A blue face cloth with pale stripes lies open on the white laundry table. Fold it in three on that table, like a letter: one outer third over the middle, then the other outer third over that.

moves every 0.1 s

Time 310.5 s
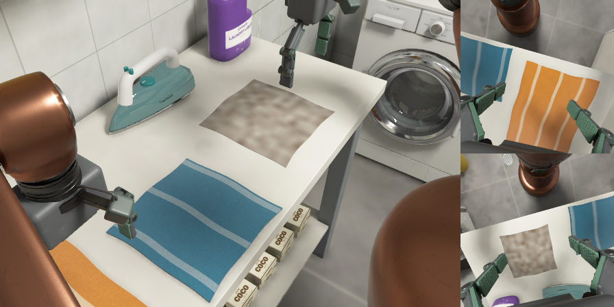C543 R538622440500600500443500418138e618584461 L452630327500600500443500418138e496597259

R500500500500500500460 L501500500500500500460
R499502496500503500460 L503502502500491500460e498504499
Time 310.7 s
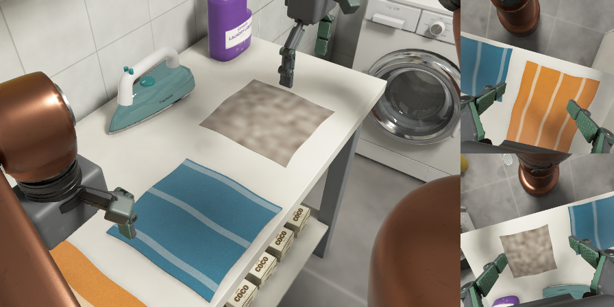C543 R538622440500600500443500418137e618584461 L452630327500600500444500417135e496597259

R497506490500508500460 L508505505500476500460e494510498
R494511483501513501460 L513509508501460501460e494511496
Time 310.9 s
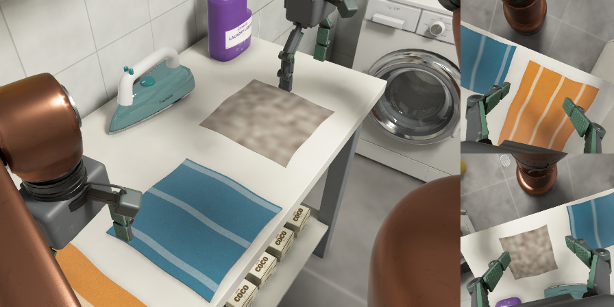C543 R537623438500600500439500421123e618583461 L454631328500600500459500409119e495598259

R491515478501517501460e492500499 L518512510501448501460e495511495
R490518474501520501460e489502500 L522514512502442501460
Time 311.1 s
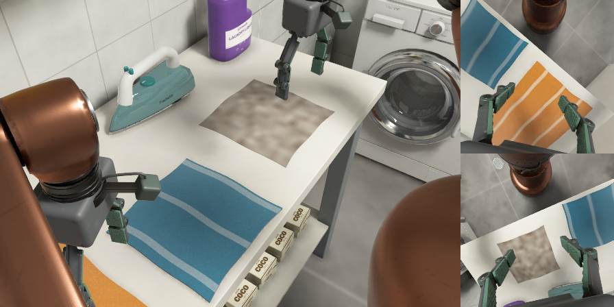C543 R536626434499600501430500428105e617583460 L457634330499600501491501400101e494600258

R489520472500521502460 L523516514502439501460
R489521471500520502466 L523517515502438500500e498505497
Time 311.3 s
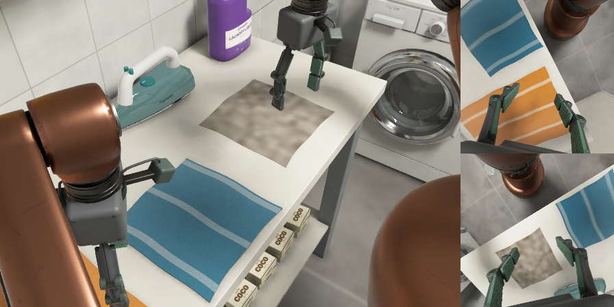C543 R534629430499600502423500436091e614583460 L460636332498600501519502402087e494601257

R490521471500520502500e486502498 L524517514503438500500
R490521472500520502500e484503498 L524517514503438500500
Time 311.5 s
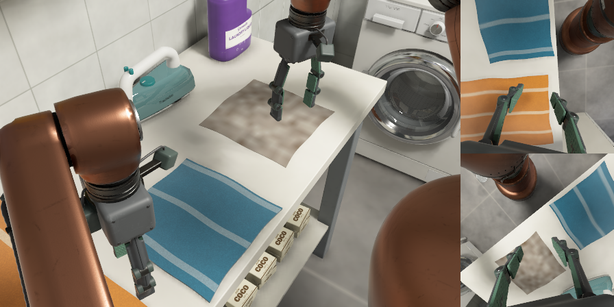C543 R532634424498600502414499449069e612583459 L465640335496600501563503422066e494602256

R489522473500520502500e481507501 L523517513503438500500
R489521474499520502500e482505498 L522516513504438499500e497504500
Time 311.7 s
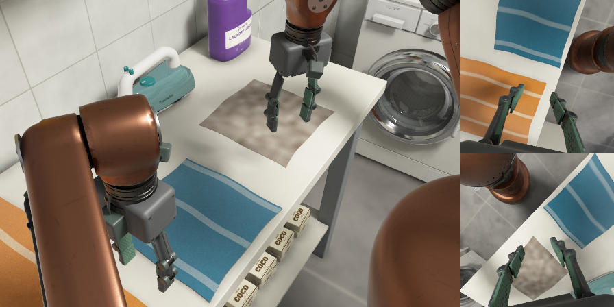C543 R530638419497600503408498460067e608584459 L469643338496600501588504452066e494601256

R490520474499520502500 L522516513504439500500e497504500
R490521474499521502500e484500494 L521517512504439499500e496505501
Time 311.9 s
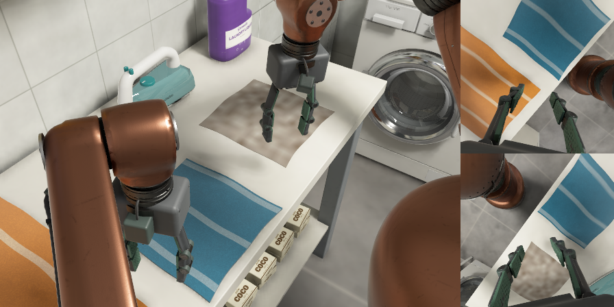C543 R528641414496600503404497472067e605584458 L473646340495600502599505488066e494602256

R490521474500521502500e482503495 L521517513504438499500e497503502
R491521475500520502500e481504495 L521516512505438499500e498501503
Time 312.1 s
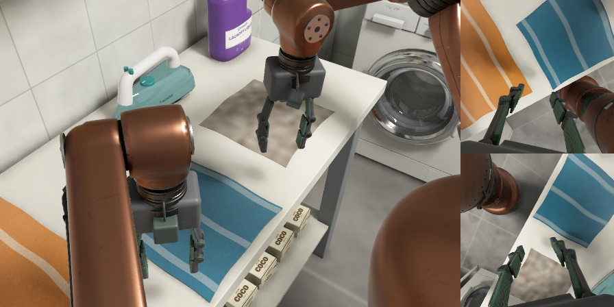C543 R526645409496600504401496485067e602584456 L477649343494600503596505527066e493603257

R491521477500520502500 L519517512505438499500
R491521477499520503500 L518517511505439499500e497501504
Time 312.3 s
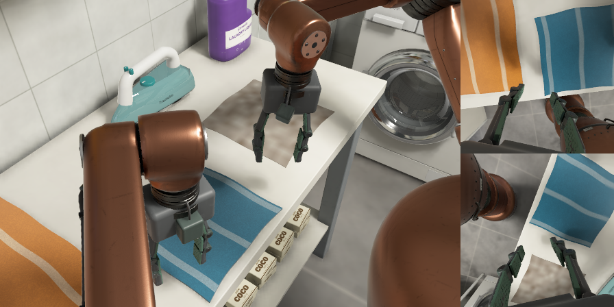C543 R524649405495600504400495498067e598585455 L480652345494600503579503561066e493603257

R492520478499520503500 L519517511505439498500
R492520479499520503500 L518517511505438498500
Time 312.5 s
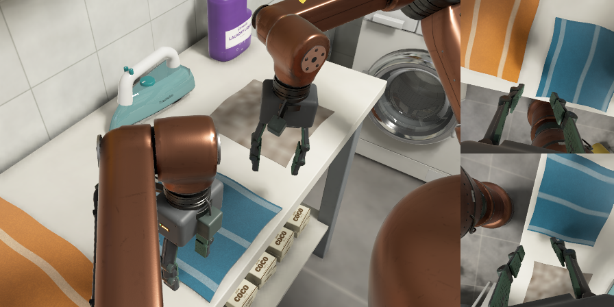C543 R523653401494600504401493510067e596584453 L484655347493600504551500586066e492603258

R492521480499520502500 L517517510505438498500
R493521481499520502500 L516516509506438498500
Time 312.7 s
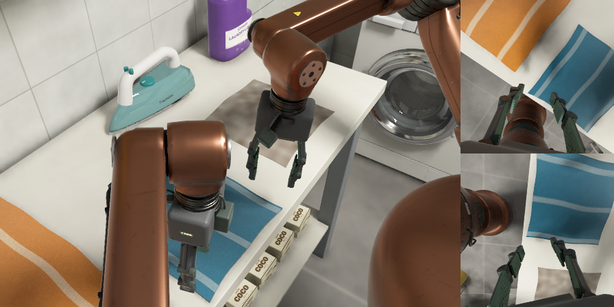C543 R521657397493600505403492523067e593583450 L486659349493600504514497599066e492602259

R494520483499520503500 L515515508506439498500
R495518486499520503500e488502493 L512514507506439498500
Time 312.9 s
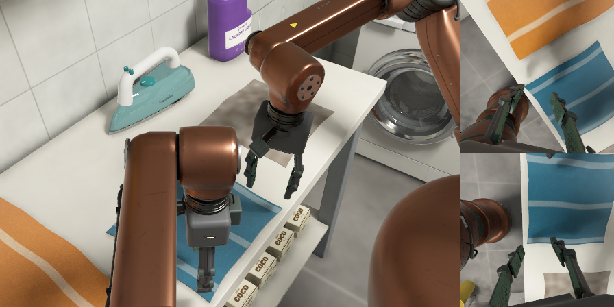C543 R520661395493600506407491535067e591583448 L489662350492600505476494597066e492602260

R496516488499520503500e488504495 L510513506506439497500e497502504
R497513491499518502500e491503496 L507511505506445498500e496505502
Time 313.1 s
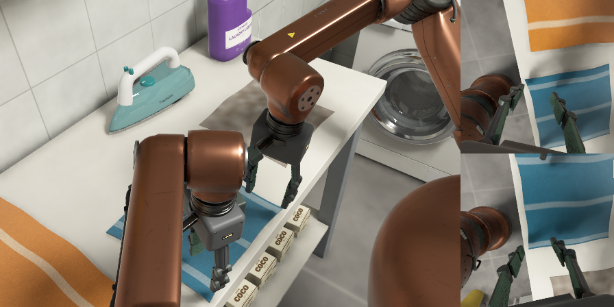C543 R520663392492599506412490547067e589583447 L491664351492600505442491581066e492602261

R497511494499515502500e494500495 L505509503505455498500
R499507496499510501500 L503506501503471499500
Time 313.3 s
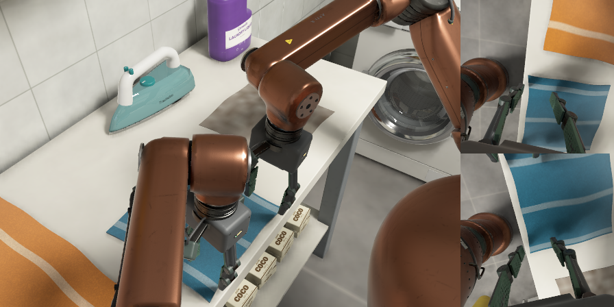C543 R519665391491599506417489555067e587584446 L491666352491599506423489563066e491603261

R500503499 L502503501502486499500
L501501500
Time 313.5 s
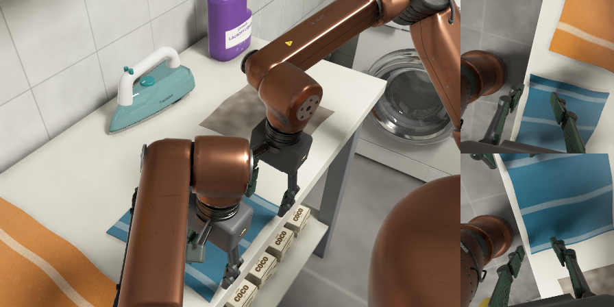C543 R519666391491599506418490557067e587583446 L492666352491599506418489557066e491602261

hold
hold
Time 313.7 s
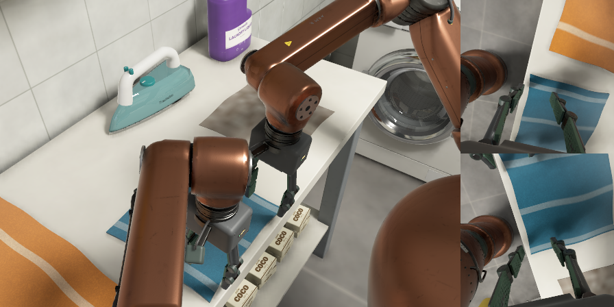C543 R519666391491599506418490557067e587583446 L491666352491599506418489557066e491603261

L501499500
hold
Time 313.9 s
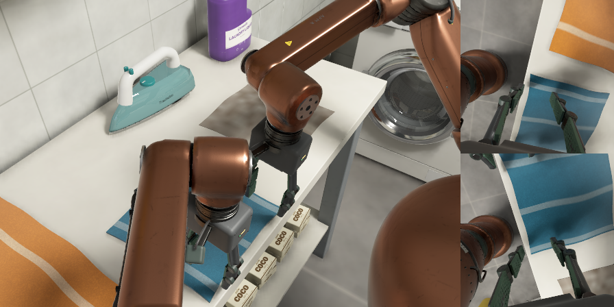C543 R519666391491599506418490557067e587583446 L492666352491599506418489557066e491603261

hold
L501499500
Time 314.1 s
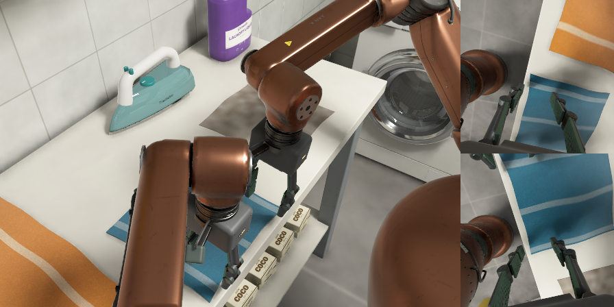C543 R519666391491599506418490557067e587583446 L492666352491599506418489557066e491603261

hold
hold
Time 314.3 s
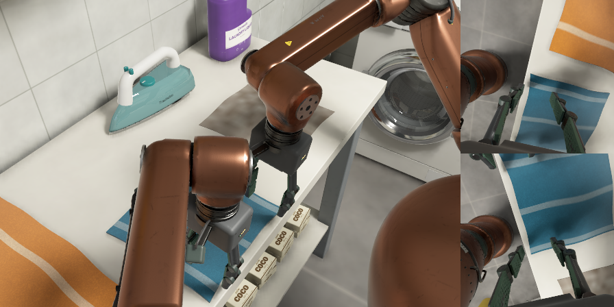C543 R519666391491599506418490557067e587583446 L492666352491599506418489557066e491603261

hold
R499509500 L499509501
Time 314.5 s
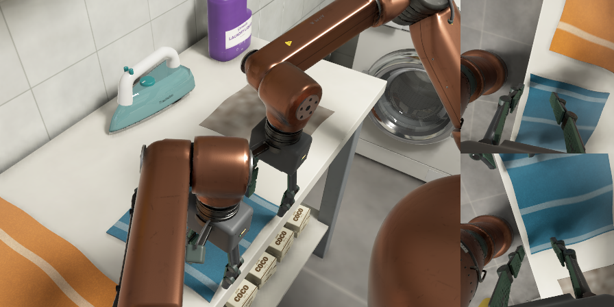C543 R519666391491599506418490557067e587583446 L492666352491599506418489557066e491603261

R498518500 L498517501500499500500
R497522501 L497521501
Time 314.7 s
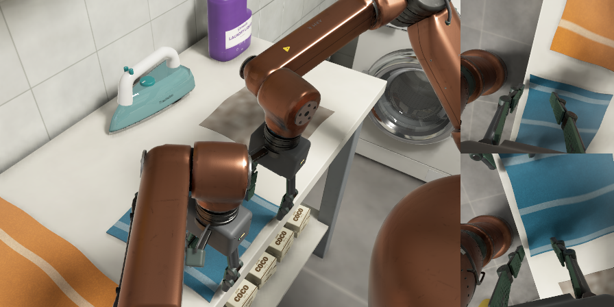C543 R518670391491599506418490557067e586584446 L491670352491599506418489556066e490603261

R498518501 L497518502
R499512501 L499512501
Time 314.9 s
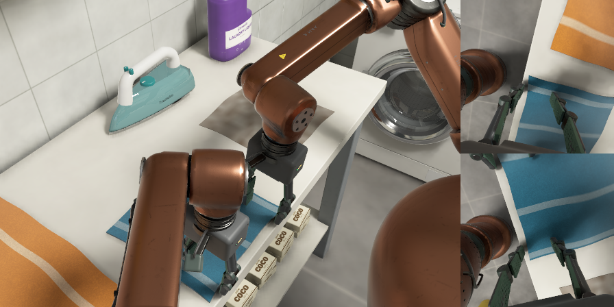C543 R518673392491599506418490557067e584586447 L491673352491599506418489556066e490604262

R500508501 L500508501
hold
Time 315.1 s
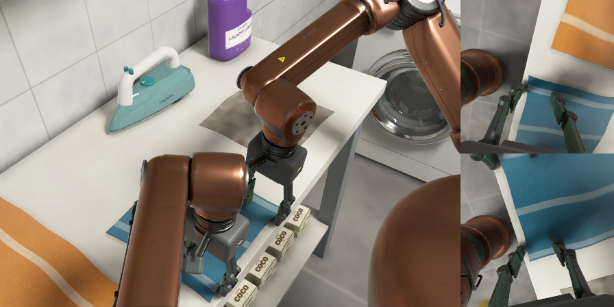C543 R518674392491599506418490557067e584586447 L491674353491599506418489556066e489605262

hold
R495501504 L495501503
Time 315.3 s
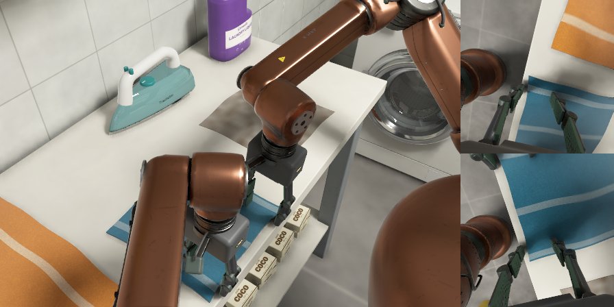C543 R518674392492599506418490557067e584586447 L491674353491599506418489556066e489605262

R491500507 L490500506
R489496508 L488496508
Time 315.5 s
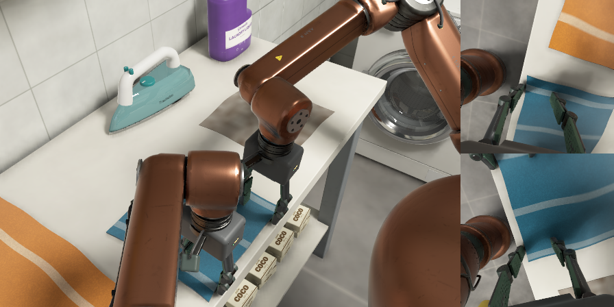C543 R516674393492600506418490557067e583587447 L489674354492599506418490556066e489605263

R491492506501500501491e501497497 L491491507500500500492
R494487503e502495496 L496486505
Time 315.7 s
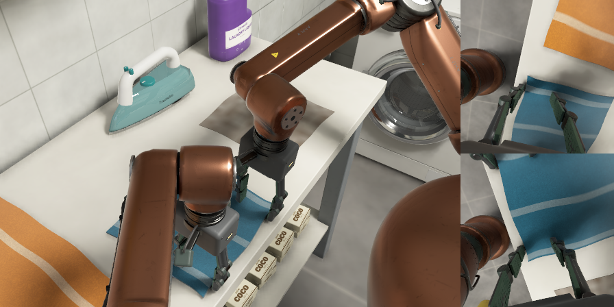C543 R514673394491599506418490557064e583587447 L487672355492599506418490556066e488604264

R496485500500500501475e502495496 L499485504500500501475
R497488498500500500500 L501489504
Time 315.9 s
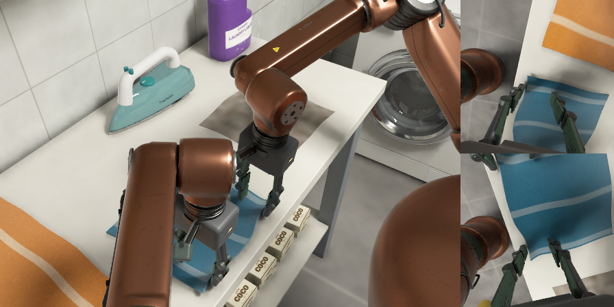C543 R513670394491599506418489557048e584586446 L487670356491599506418489556062e489603265

R498493497500500500472 L503493503500500500460
R500497496 L504497501
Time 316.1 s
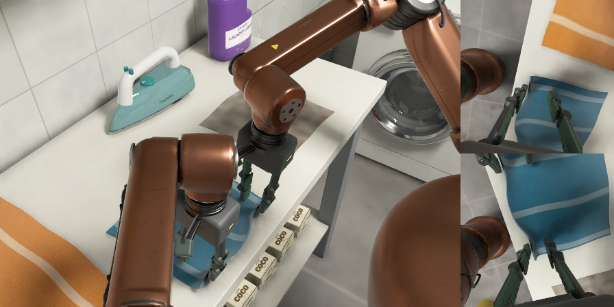C543 R513669393491599506418489557030e583586446 L487669356491599506418490556046e489603265

R502501495500500500474 L505501500500500500460
R503505494 L506505499500500501467
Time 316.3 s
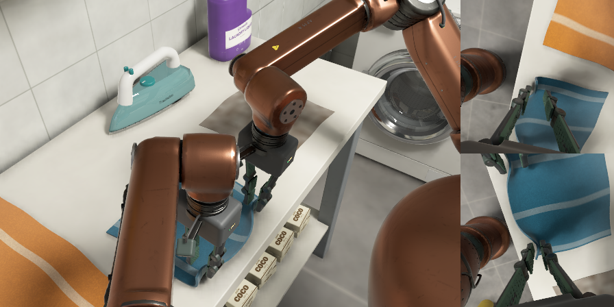C543 R513669393491599506418489557012e583586445 L488669356491599506418490556028e489603265

R504506495500500500483 L507506498500500500468
R504505496498500497500 L506505498498500497500
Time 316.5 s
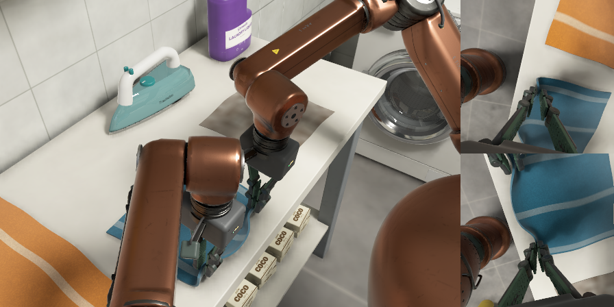C543 R514670392491599506418490557004e583586445 L489670356491599506418490556010e489603265

R503503497496500495500 L503502499496500494500
R501502499496500495500 L501501500
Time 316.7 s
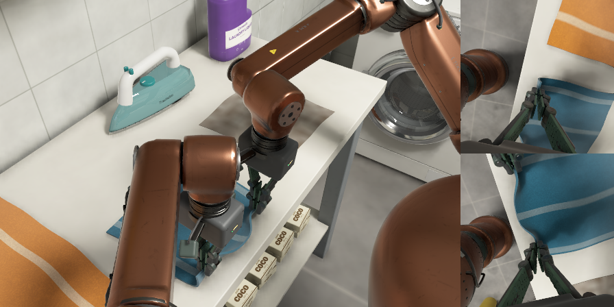C543 R514670391495600503418494557004e582587446 L490670356495600503418494556003e488603266

hold
hold
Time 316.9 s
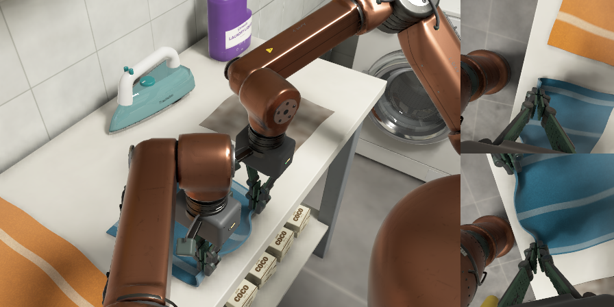C543 R514670391496600502418495557003e581588446 L490670356496600502418496556003e488603267

hold
R501502500
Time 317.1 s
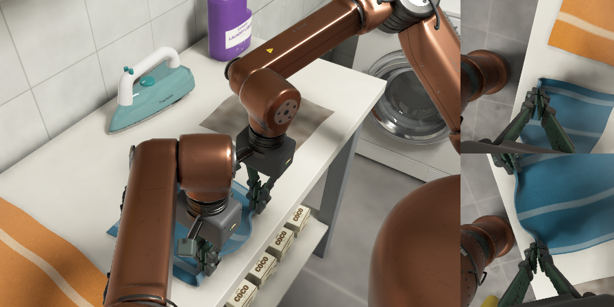C543 R514670391496600503418495557003e581588446 L490671356496600502418495556003e488603267

hold
R502495503498500496500 L498494498498500497500
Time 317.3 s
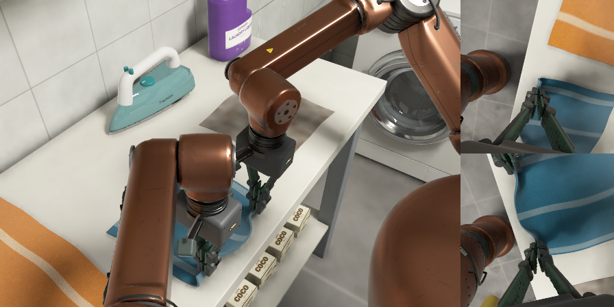C543 R514670391496600502418495557003e581588446 L490670356496600502418496556003e488603267

R503485508494500492500 L493484495494500492500
R498475513492500489500 L487474498492500489500
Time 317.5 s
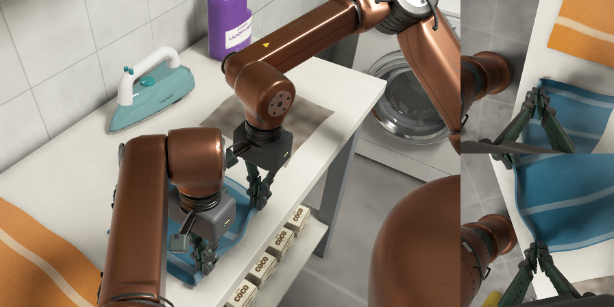C543 R515667393502600499418502557003e581589447 L488667355502600499417502556003e488603268

R489469517492500488500e491509502 L481468506492500488500e497491527
R479473520494500490500e485509495 L476472514493500491500
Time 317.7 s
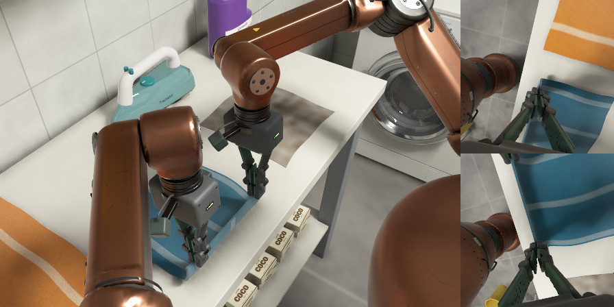C543 R512661396509599493418511556003e580591448 L485661356510599495418511556003e487602272

R473481522496500492500 L471481519494500494500
R470493523497500495500 L468493521496500496500
